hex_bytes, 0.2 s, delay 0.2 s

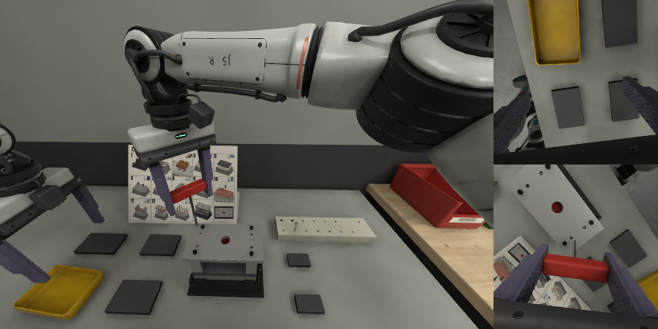R -123 249 271, 0 100 0, -75 0 -66, 75. L -397 347 229, 0 100 0, 3 0 100, 128. Base. Camera 526, 0 51 86, 100 0 0

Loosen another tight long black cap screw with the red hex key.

7BB7ED7F7802806CA87D3800800800800800800000800800800
